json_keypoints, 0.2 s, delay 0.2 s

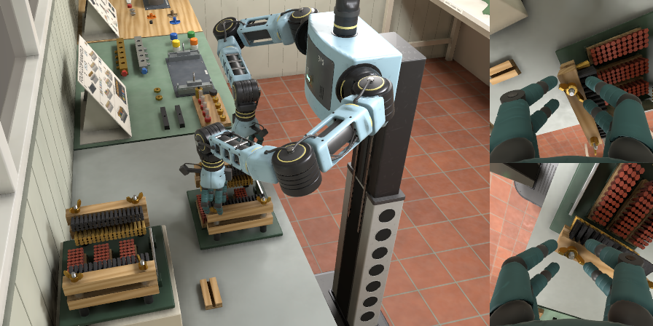R 298 -109 148, 0 0 -100, 87 49 0, 35, tips 18 -25 131, 19 26 131, -19 25 131, -19 -25 131. L 440 111 150, 0 0 -100, -37 -93 0, 35, tips 19 26 131, 19 -26 131, -19 -25 131, -19 25 131. Base. Camera 622 1228 1115, -19 -79 -59, -97 24 -1
{"right": {"points": [297.6, -109.0, 268.5, 274.1, -122.5, 148.4, 322.0, -95.6, 148.6], "thumb": [18.4, -25.4, 130.9], "index": [18.6, 25.7, 130.7], "middle": [-18.6, 25.2, 130.7], "ring": [-18.6, -25.5, 130.7]}, "left": {"points": [440.1, 110.5, 270.3, 430.1, 84.8, 150.3, 450.4, 136.3, 150.3], "thumb": [18.8, 25.8, 130.7], "index": [18.6, -25.8, 131.2], "middle": [-18.6, -25.5, 131.0], "ring": [-18.6, 25.3, 130.9]}, "base": [0.0, 0.0, 0.000]}

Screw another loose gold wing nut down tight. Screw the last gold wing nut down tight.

{"right": {"points": [298.2, -108.2, 268.7, 286.4, -132.8, 148.6, 311.1, -83.6, 148.7], "thumb": [18.4, -24.7, 131.1], "index": [18.6, 25.6, 130.7], "middle": [-18.6, 25.6, 130.5], "ring": [-18.6, -25.3, 130.7]}, "left": {"points": [440.0, 111.2, 269.9, 445.9, 84.1, 149.9, 434.0, 138.3, 149.9], "index": [18.6, -26.2, 131.2], "middle": [-18.6, -26.3, 131.0], "ring": [-18.6, 24.8, 130.7]}, "base": [0.1, 0.0, 0.000]}
